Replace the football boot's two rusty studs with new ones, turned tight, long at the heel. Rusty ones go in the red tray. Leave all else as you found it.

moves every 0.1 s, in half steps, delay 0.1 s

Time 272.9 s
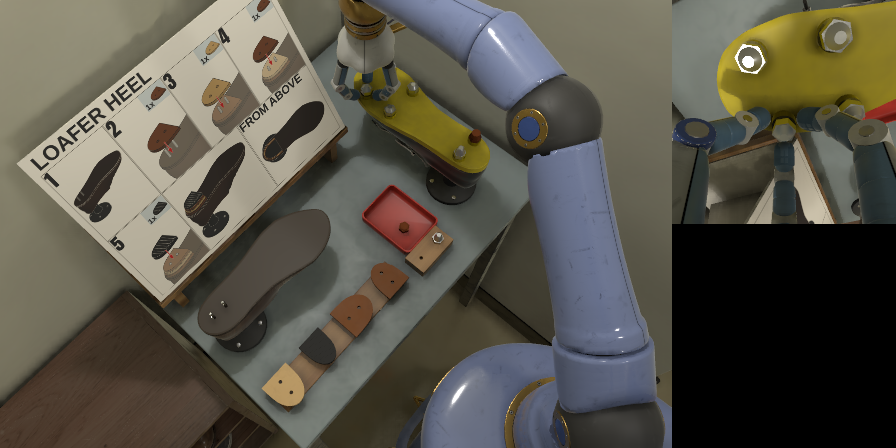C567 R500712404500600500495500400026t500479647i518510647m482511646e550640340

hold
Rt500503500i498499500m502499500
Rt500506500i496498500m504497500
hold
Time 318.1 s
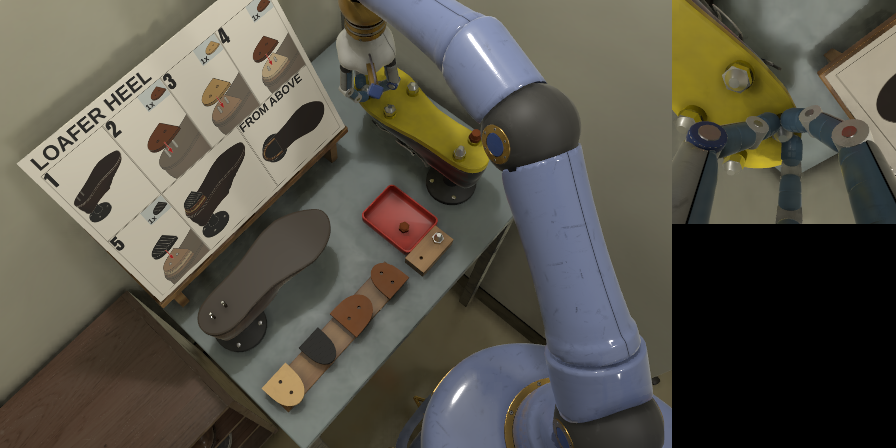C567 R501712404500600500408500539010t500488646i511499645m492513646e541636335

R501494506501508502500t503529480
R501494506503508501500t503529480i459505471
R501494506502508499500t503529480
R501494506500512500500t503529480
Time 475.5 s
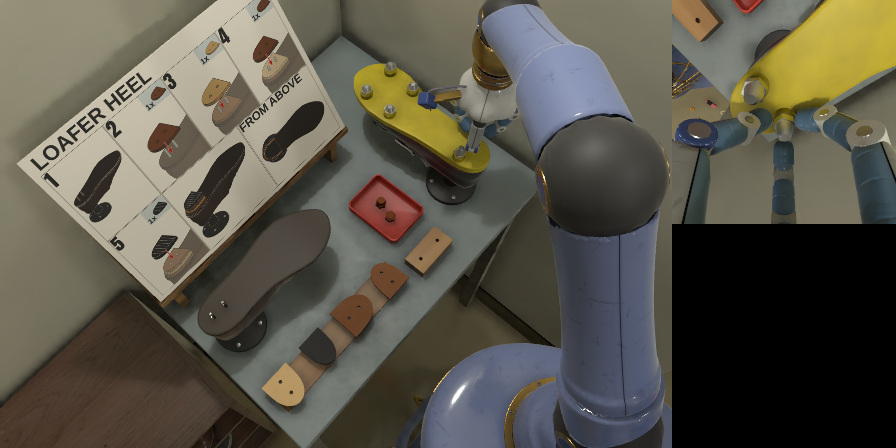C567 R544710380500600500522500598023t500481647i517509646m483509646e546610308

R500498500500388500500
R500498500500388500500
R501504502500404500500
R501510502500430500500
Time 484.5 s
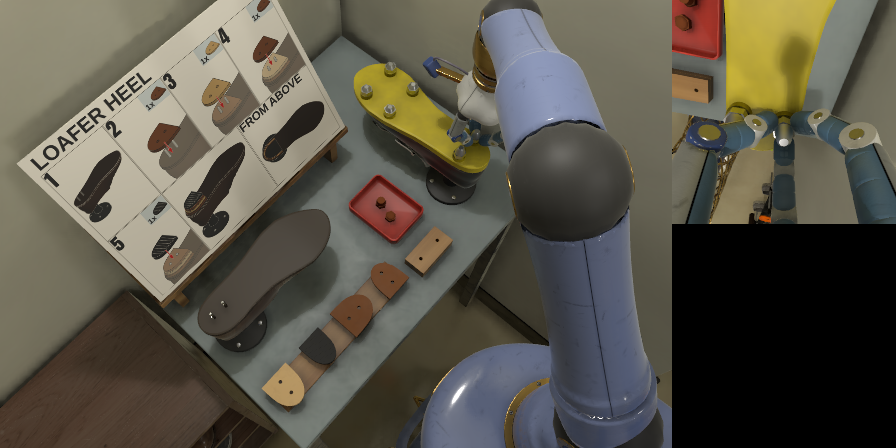C567 R544712380499600500595501530012t500486647i512508646m488507646e538613308

R501500502500616500500
R501500502500610500500
R500500500499598498500
R500500500499570498500
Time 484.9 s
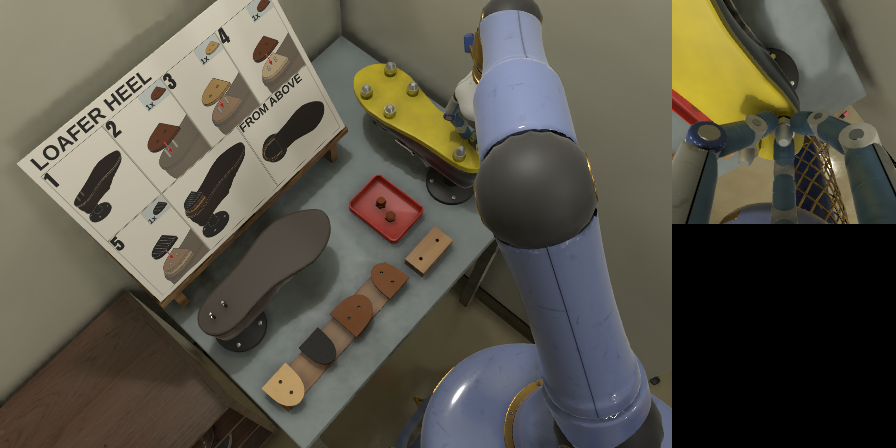C567 R543712380499600500592501460012t500486647i512508646m488507647e533615308

R500500500500536500500
Rt500508496i490495495m509495495
Rt500507497i492496496m508496496
hold
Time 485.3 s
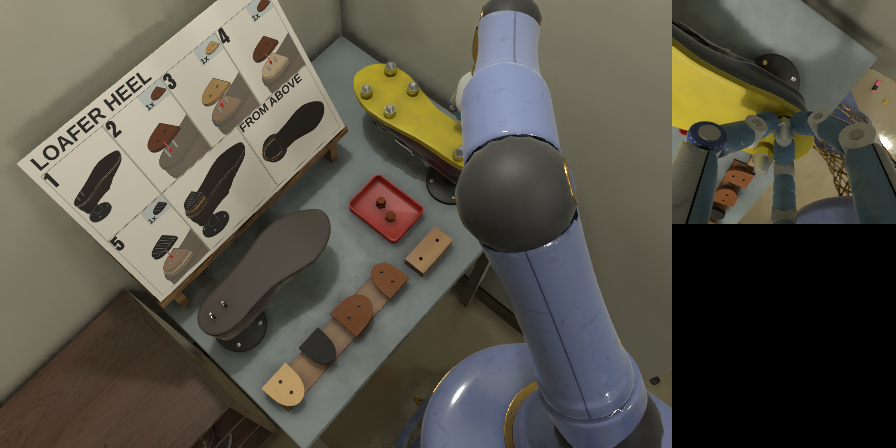C567 R543712380499600499574500432012t500486647i512508646m488507647e530616307

Rt500503498i496498498m504498498
Rt500500499i500499500m500499500
Rt500499500i501500500m499500500
Rt500499500i501501500m499501500
Rt500498500i502501500m498501500
Rt500497500i502502500m498502500
Rt500496500i503502500m497502500
Ri502501500
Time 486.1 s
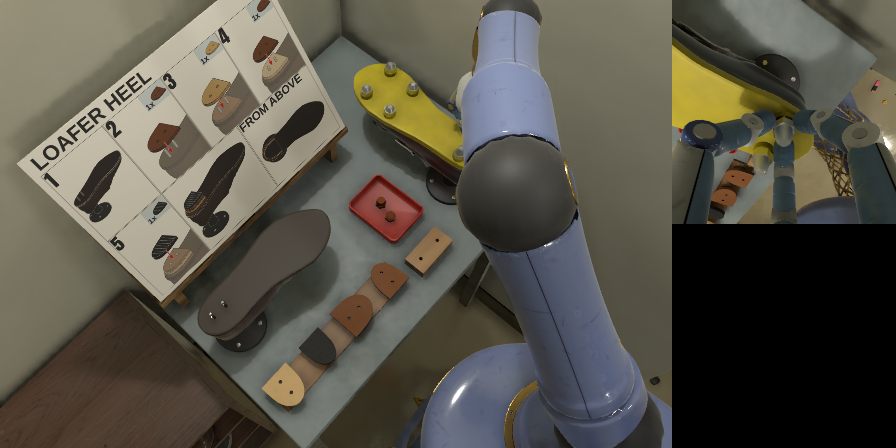C567 R543712380499600499574500433019t500482647i515509647m485509647e530616307

Rt500499500
hold
R500494500500490500500
R500488500500476500500
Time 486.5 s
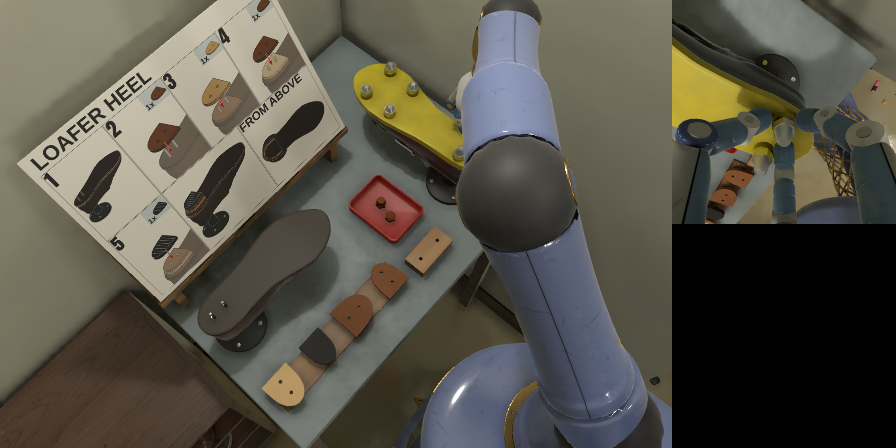C567 R543711380499600499576500435023t500480647i516510647m483510647e531616307

R500486500500448500500
R502492499500416500500
R503498501500396500500
R500500500501390502500
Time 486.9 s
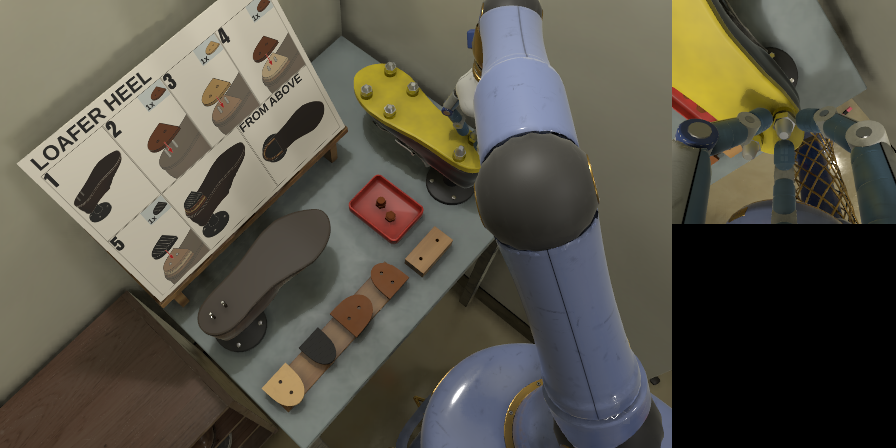C567 R544710380500600499598500482023t500481647i516510647m483510647e535613307

R498500501501388502500
R500498500501386502500
R500498500500388500500
R500498500500390500500i501500500
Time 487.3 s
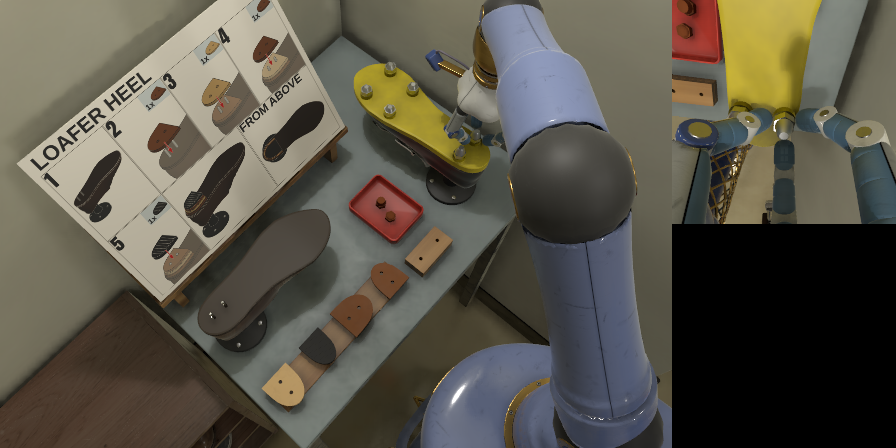C567 R544710380500600499580501560023t500481647i516510647m483510647e541611307

R500500500500390500500
R500500500501388502500
R502500499501386502500
R502500499500388500500
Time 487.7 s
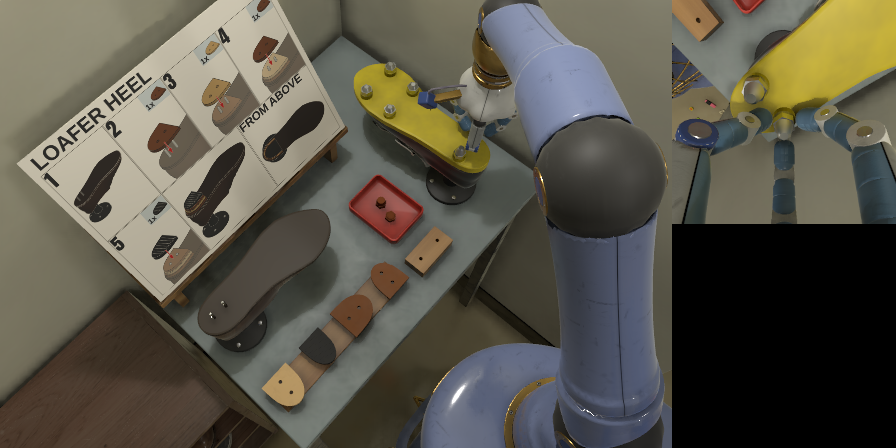C567 R544710380500600500512500599023t500480647i517510647m483510647e547610308

R500500500500388500500
R498500501500388500500
R501504502500402500500
R503510501500430500500
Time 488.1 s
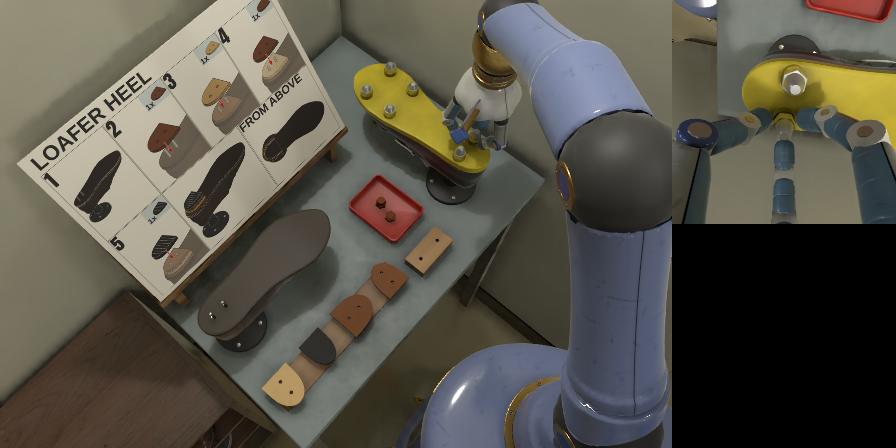C567 R544710381500600500439500579023t500480647i517510647m483510647e551610309

R502512499500460500500
R500508500
hold
R500500500
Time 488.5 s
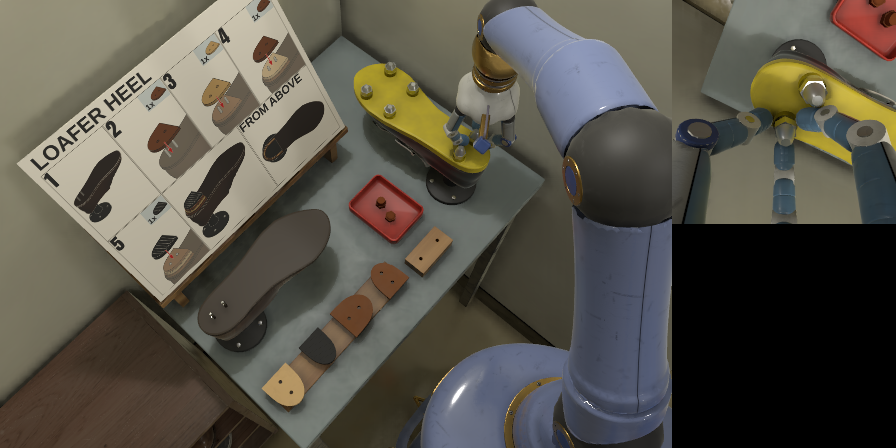C567 R544712381500600500426500567023t500480647i517510647m483510647e551610310

hold
Rt500505500i495497500m505497500
hold
Rt500506500
Rt500506500i499499500m505497500
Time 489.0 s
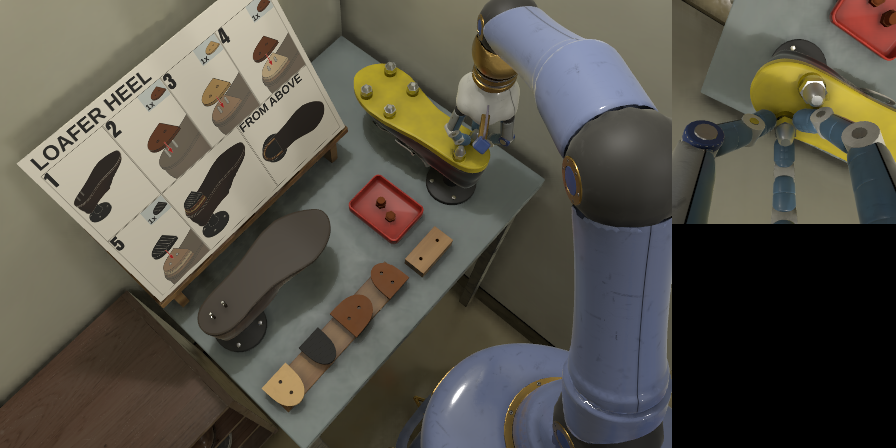C567 R544712381500600500426500567016t500485647i514508647m486508647e551610309

Rt500501499i498498499m502499499
Rt500504497i493496496m506496496
Rt500506496i489494494m509494494
Ri490494495
R500498500500518500500m508496496
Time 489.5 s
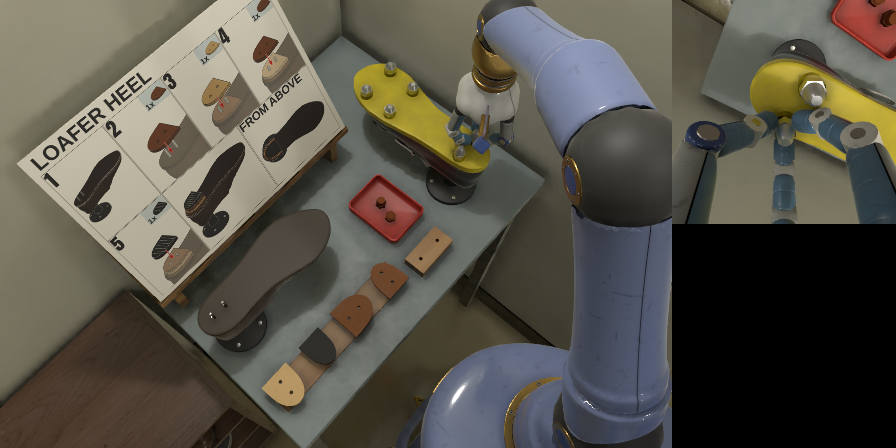C567 R544712381500600500426500567013t500486646i513508647m488507647e551610309

R500498500500552500500i491495496
R500498500500582500500
R499498498500602500500i490496495m508495496
R500500500500612500500t500507497i489495495m509494495
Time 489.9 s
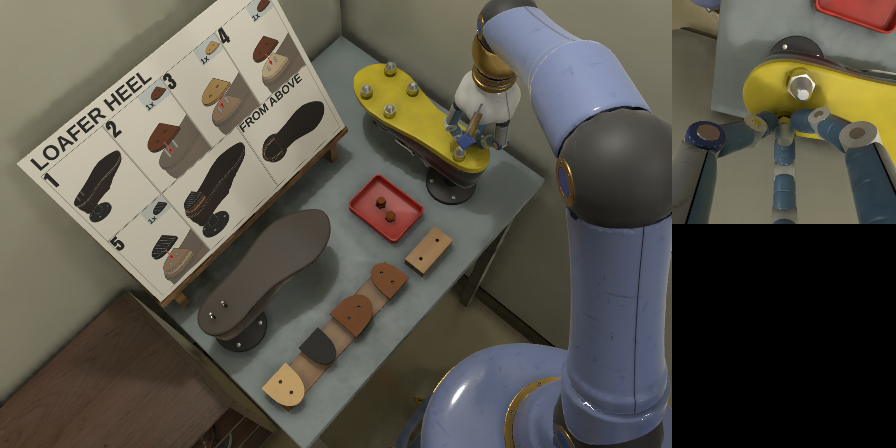C567 R544712380500600500452500588013t500486646i514507647m488508647e550610309

R500500500500616500500t500508496i488495494m510493494
R500498500500616500500t500509496i487494494m511493494e469506495
R500500500500616500500
R500500500500616500500m510494494
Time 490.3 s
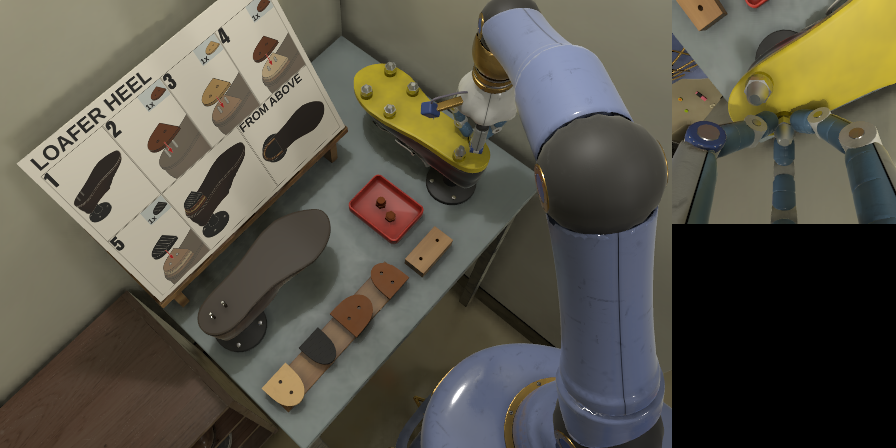C567 R544712380500600500531500595012t500486646i513507647m488507646e545611308

R500498500500616500500i488495494
R500500500499616498500
R501500502499616498500
R501500502500614500500
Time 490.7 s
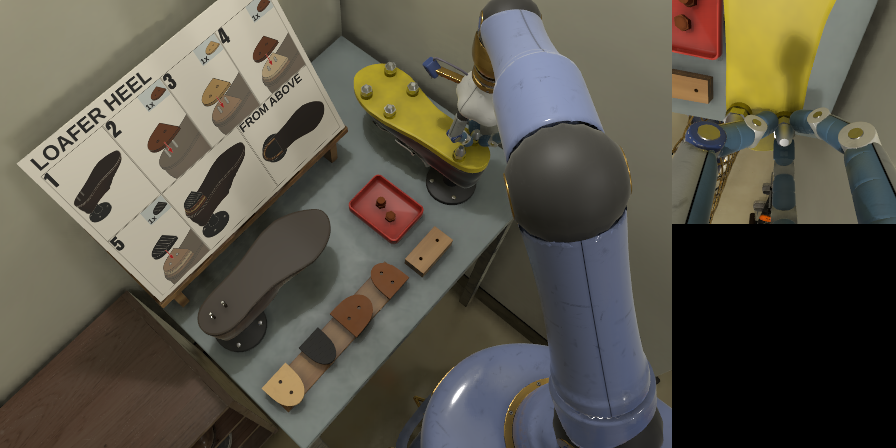C567 R544712380500600499595500530012t500486646i513507647m488507646e537613308

R501500502500616500500
R500500500500610500500
R500500500499598498500
R502500499500572500500
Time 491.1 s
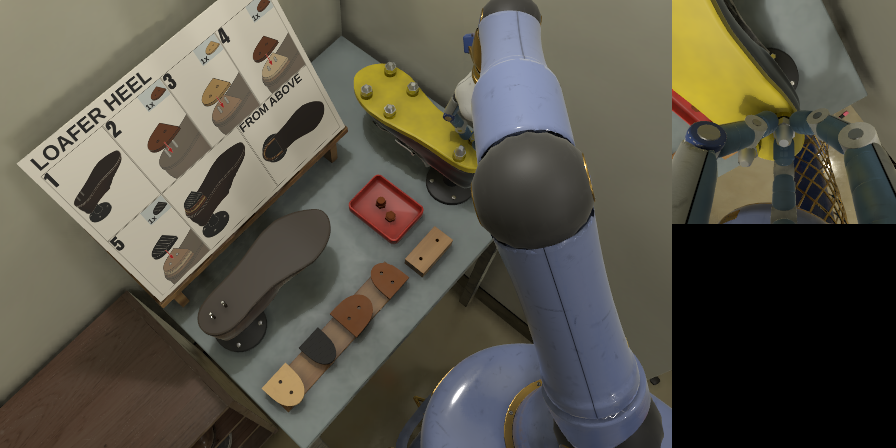C567 R543712380499600500588501452012t500486646i512507647m488507646e531615307

R502500499500536500500
hold
Rt500506497i492498496m507495496
Rt500507497i491497496m508494496
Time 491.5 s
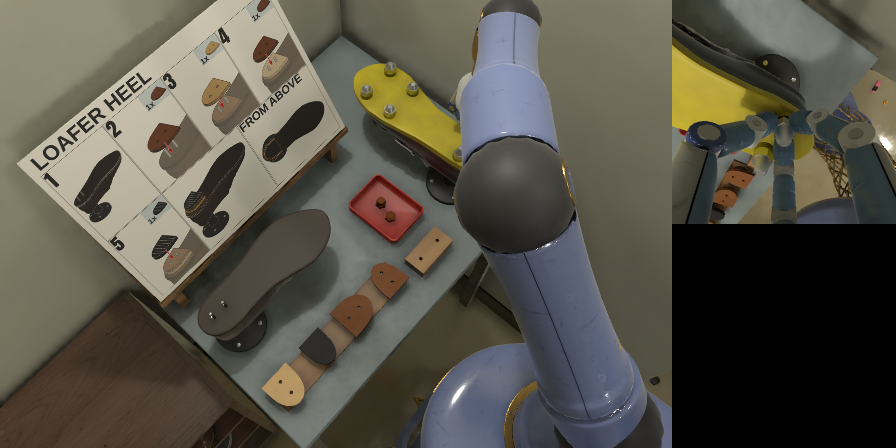C567 R543712380499600500574500433012t500486646i512506646m488507646e530616307

Rt500504498i495498498m504497498
Rt500501500i500499500m500501500
Rt500499500i501500500m499501500
Rt500499500i501501500m499501500
Rt500498500i502501500m499501500
Rt500498500i502502500m498502500
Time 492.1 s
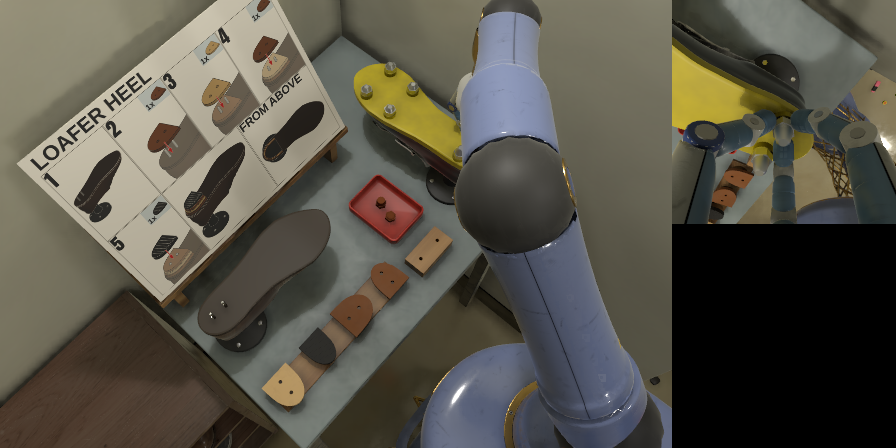C567 R543712380499600500574500433017t500483647i514507647m486508647e530616307

Rt500497500i503502500m497502500
hold
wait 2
R500494500500492500500
R500488500500476500500
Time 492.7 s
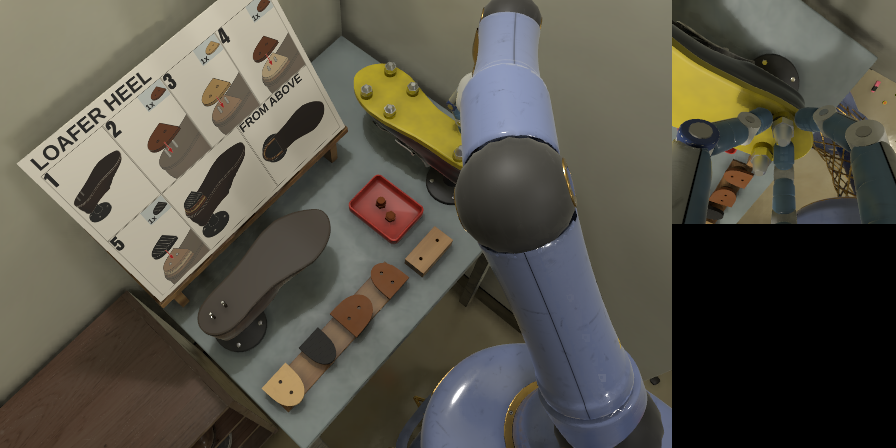C567 R543712380499600500575500433022t500481647i517509647m483510647e530616307

R500486500500448500500
R500492500500416500500
R501496502500396500500
R501498502500388500500
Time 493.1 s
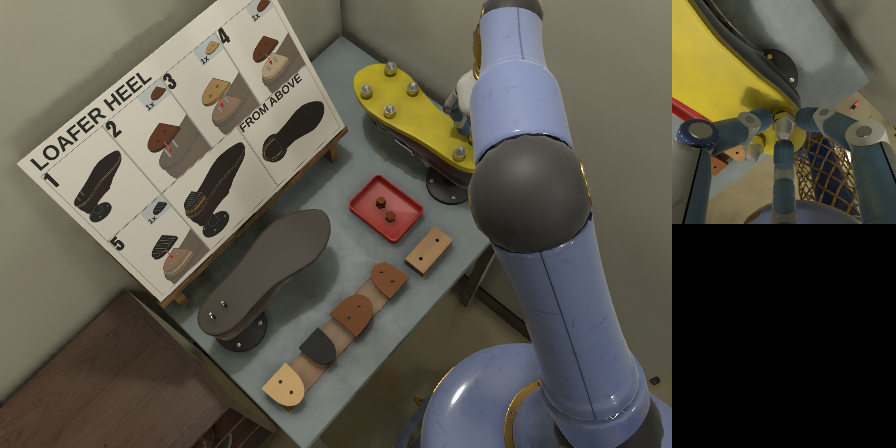C567 R543710380500600499596500473023t500481647i517509647m483510647e535613307

R500500500501388502500
R499500498501388502500
R499500498500388500500
R500500500500388500500
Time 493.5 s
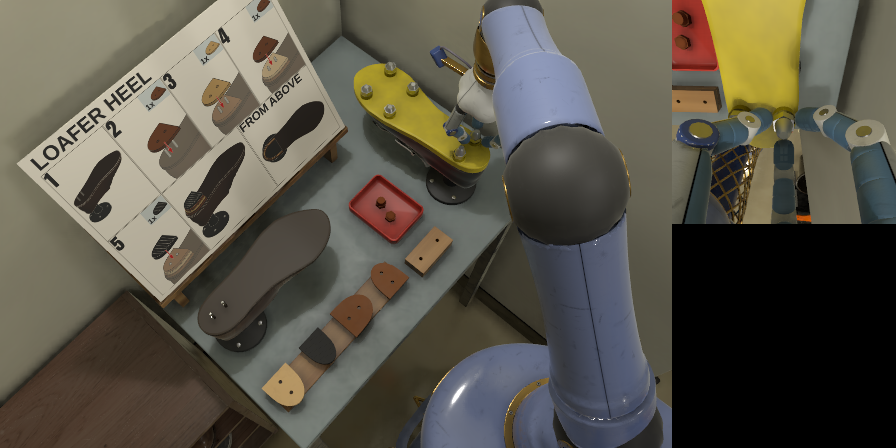C567 R544710380500600500586500551023t500481647i517509647m483510647e541611307

R500500500500388500500
R501498502501388502500
R500498500501386502500
R500500500500386500500
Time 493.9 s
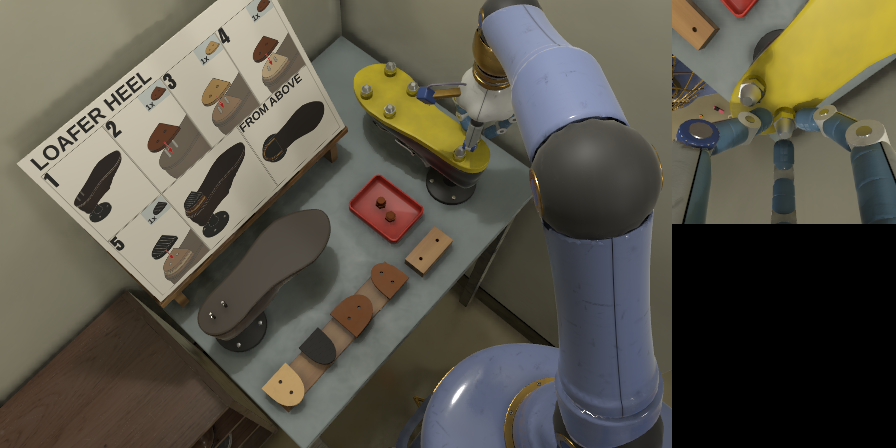C567 R544710380500600500522500598023t500481647i517509647m483510647e546610308

R500500500500388500500
R498500501500388500500
R501504502500404500500
R500512500500430500500
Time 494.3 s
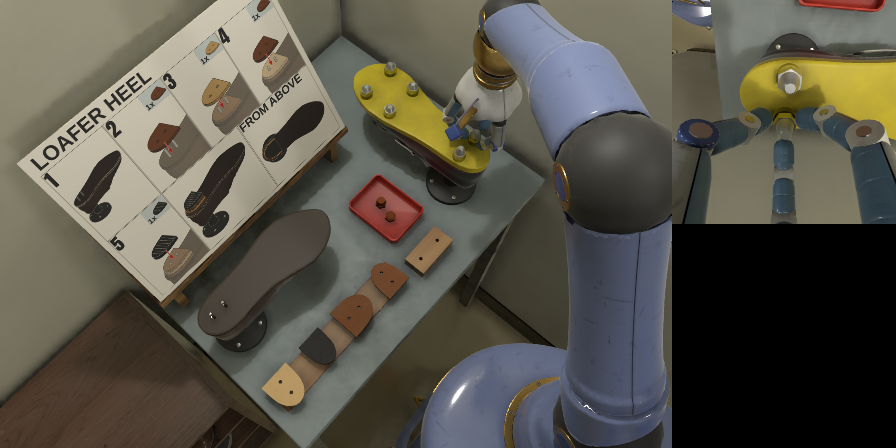C567 R544710380500600500453500588023t500481647i517509647m483510647e550610308

R500514500500460500500
R499508498500484500500
R500500500500496500500
R500498500
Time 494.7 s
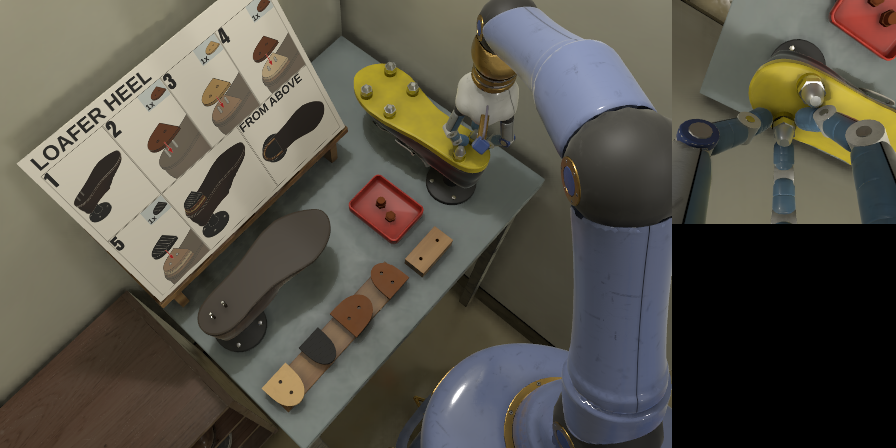C567 R544712380500600500426500567023t500481647i517509647m483510647e551610309

hold
Rt500506500i495498500m505497500
hold
Rt500506500i495497500
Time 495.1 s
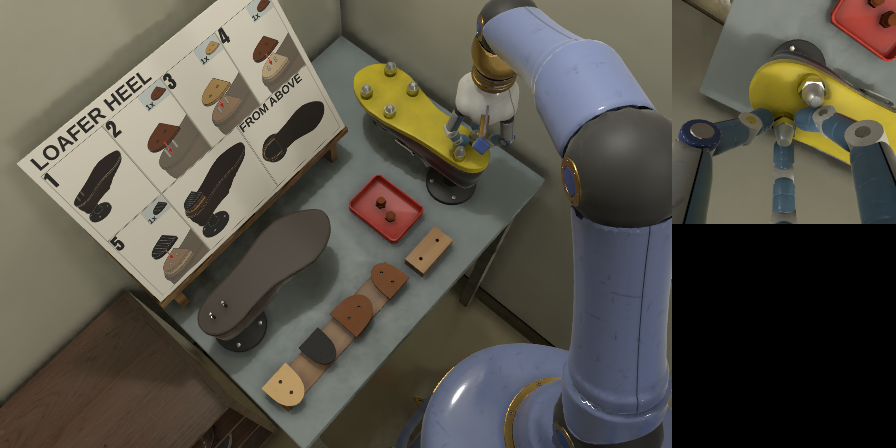C567 R544712381500600500426500567016t500484647i514508647m486508647e551610309

Rt500501499i495497499m505497499
Rt500505497i495497497m506497497
Rt500509495i490494494m510494494
Rt500513494i486492491m514492491
hold
R500500500500512500500
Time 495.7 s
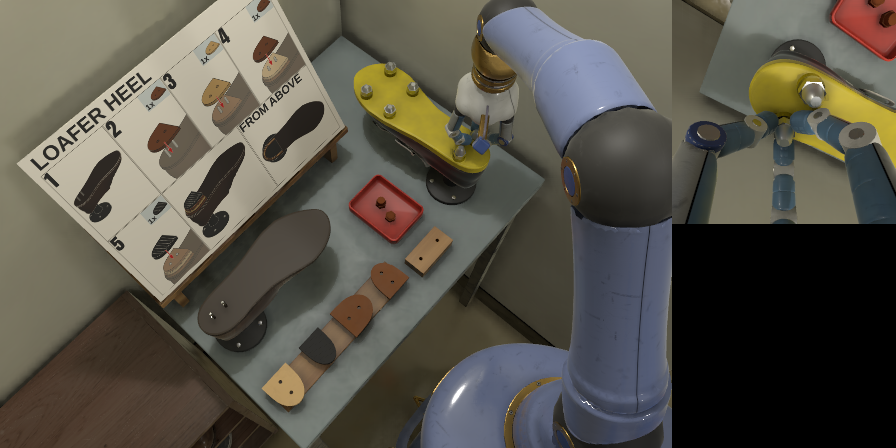C567 R544712381500600500426500567012t500486646i512507646m488507646e551610309

R500498500500534500500t500511495
R500498500500558500500
R499498498500576500500
R499498498500584500500
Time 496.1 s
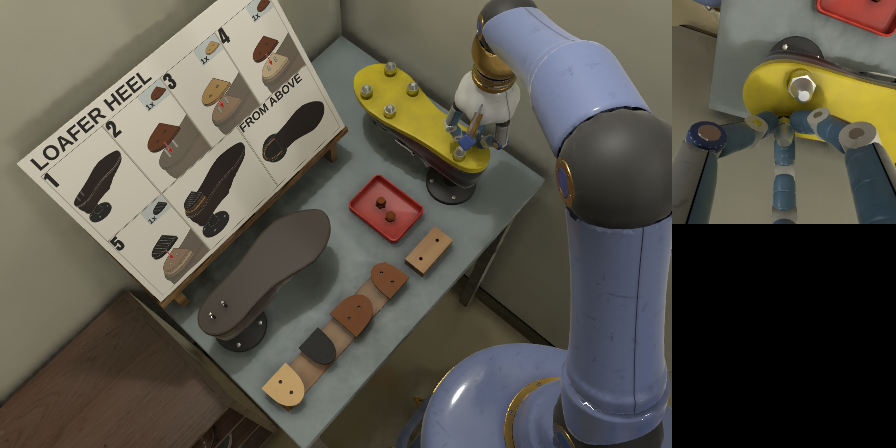C567 R544712380500600500455500589012t500486647i513507646m489507646e549610309

R500498500500586500500
R500498500500586500500e476504498
R500498500500588500500
R500498500500586500500
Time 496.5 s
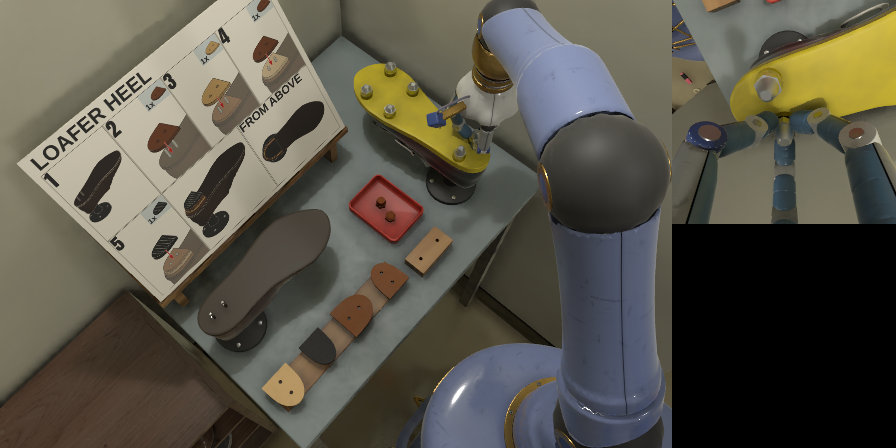C567 R544712380500600500509500600012t500486647i513507646m489507646e546611309

R500498500500580500500i486494492m512491493
R500498500500576500500
R500498500500572500500
R500500500500566500500
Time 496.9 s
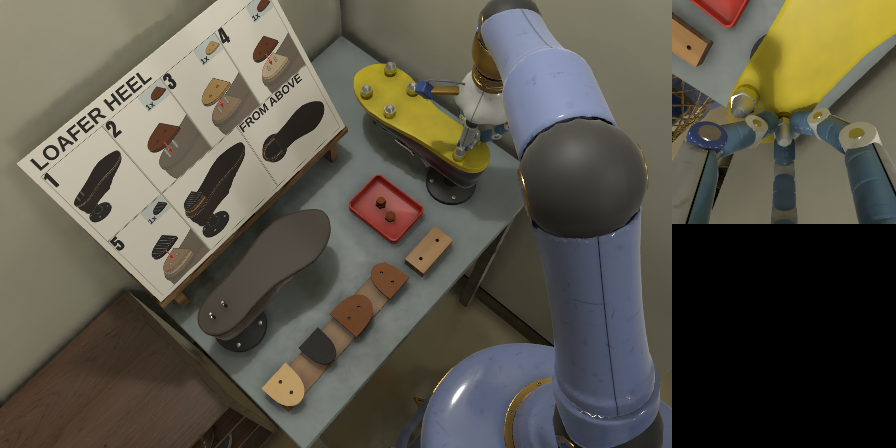C567 R544712380500600500566500575012t500486647i512507646m489507646e541611308

R500500500500562500500
R500498500500558500500
R500500500500558500500
R502500499500558500500
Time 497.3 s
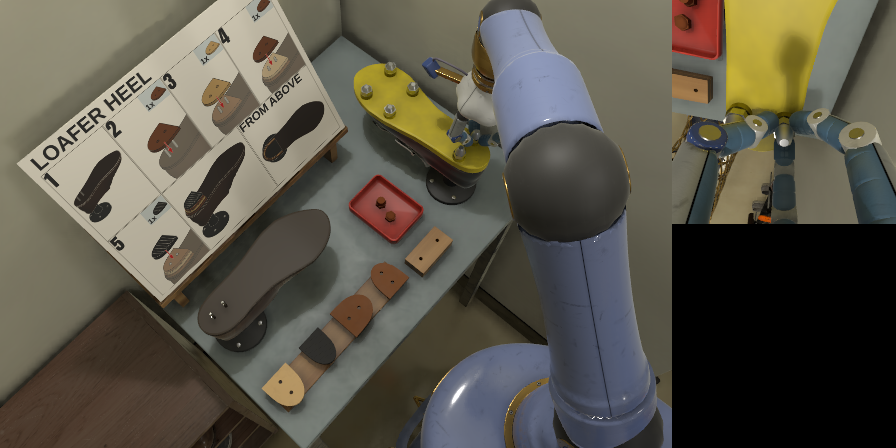C567 R544712380499600500589501545011t500486647i512507646m488507646e539612308

R500498500500558500500
R502498499499558498500m511490493
R502500499500558500500m508490494
R502500499500558500500
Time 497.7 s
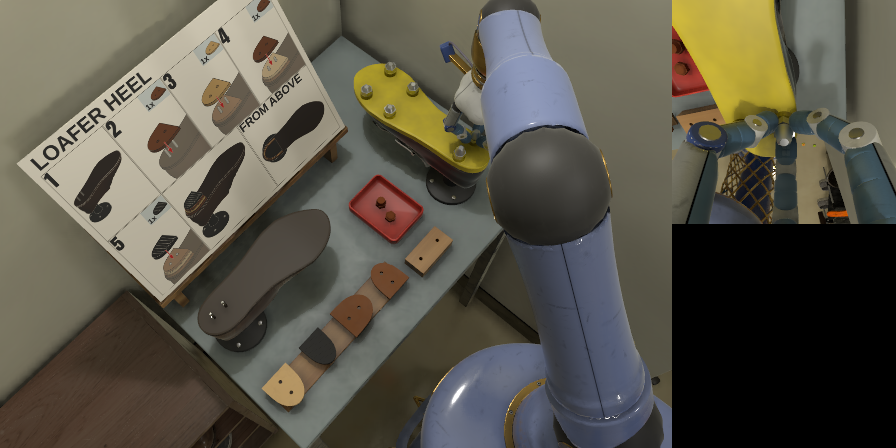C567 R544712380500600500600500504010t500486647i512506646m491507645e536613308

R500500500500556500500
R500500500500558500500
R500500500500558500500
R500500500500558500500m507489494
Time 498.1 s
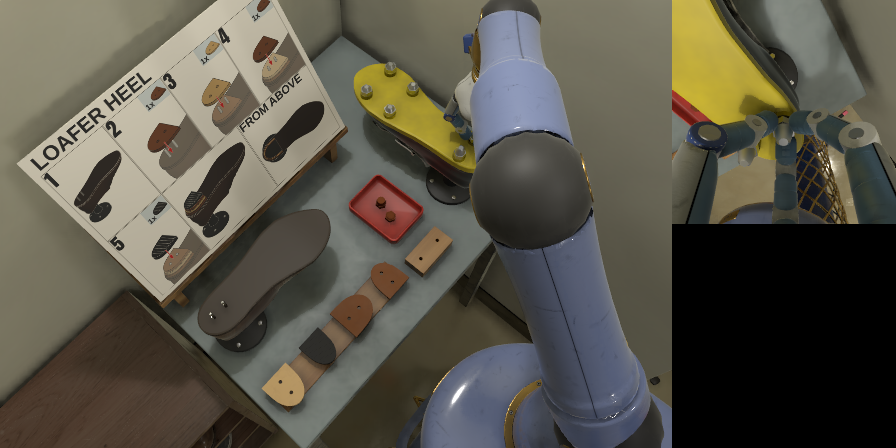C567 R543712380500600499591500459011t500486647i512506646m491507645e532615307

R500500500500558500500
R503500501500544500500m506488495
R500500500500522500500
hold
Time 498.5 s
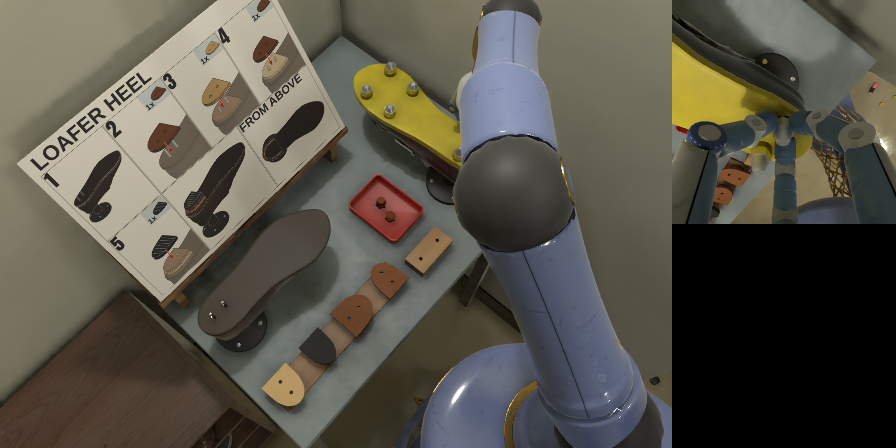C567 R543712380499600499575500434010t500486647i512506646m490507645e530616308

R500500500
hold
Rt500506497i493497497m503494497
Rt500501500i500499500m501500500
Rt500499500i501500500m499501500
Rt500498500i501501500m498501500
Rt500498499i501501499m497501500
Rt500497499i502502499m497501500
Rt500497500i503502500m497502500
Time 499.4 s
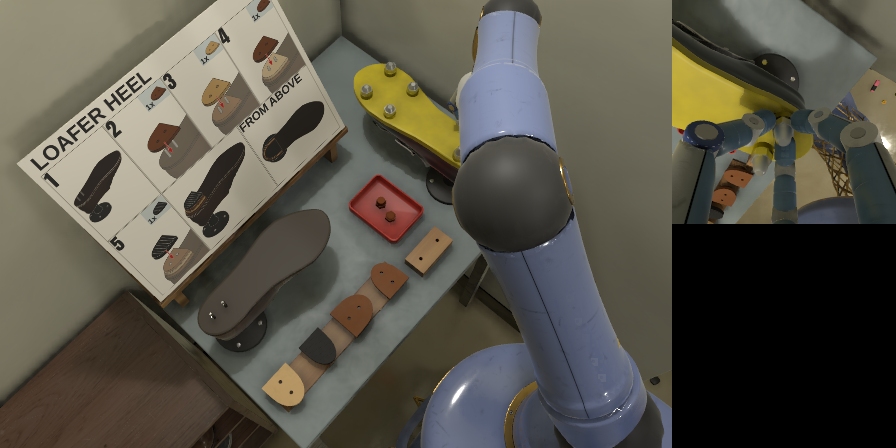C567 R543712380499600499574500433015t500483647i514507646m488508645e530616307

Rt500497500
Rt500499500m497501501
hold
R500494500500492500500
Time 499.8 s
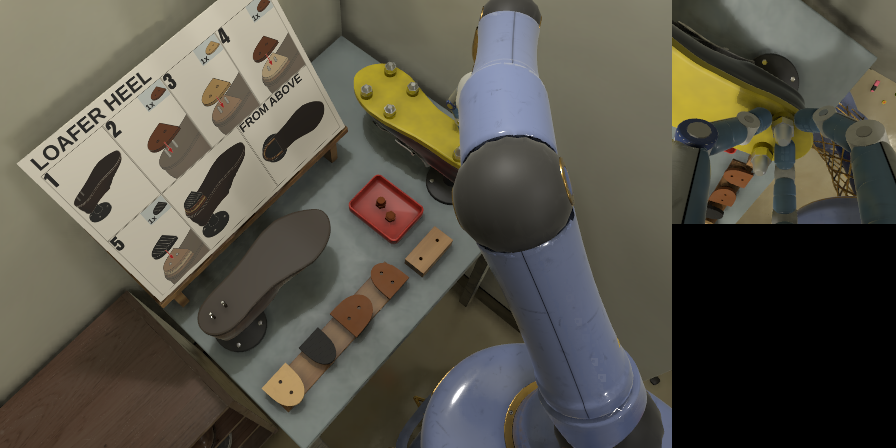C567 R543712380499600499574500433021t500480647i516509646m485509646e530616307

R500488500500476500500
R500486500500448500500m499501500
R500492500501416502500
R500498500501396502500
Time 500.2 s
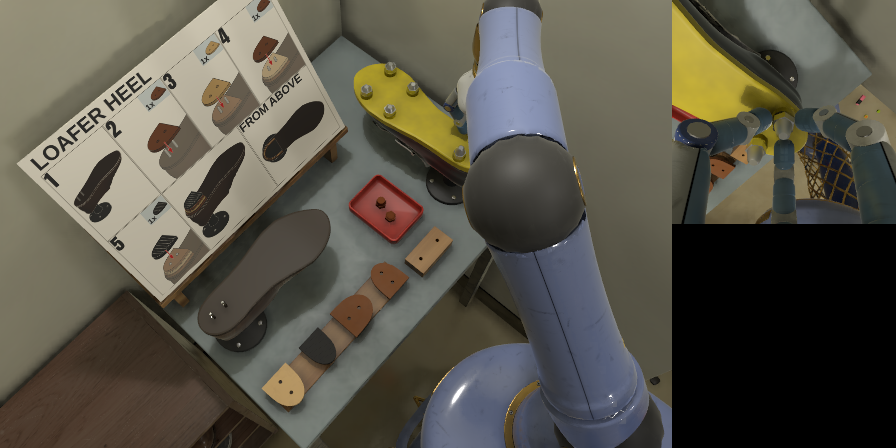C567 R543710380500600499589500455022t500480647i516509646m484510646e532615307

R500500500501388502500
R500500500500388500500
R500500500500388500500
R498500501500388500500
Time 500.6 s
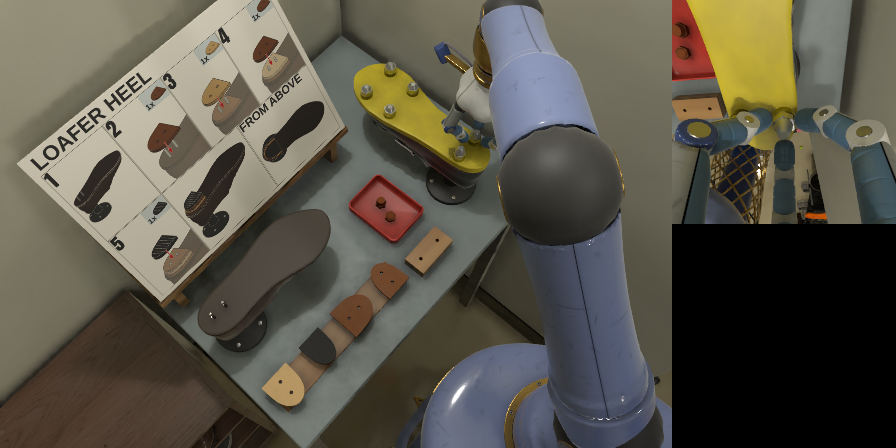C567 R544710380500600499591501542022t500480647i516509646m483510646e539612307

R500498500501388502500
R500498500501386502500
R500500500501388502500
R500500500500388500500
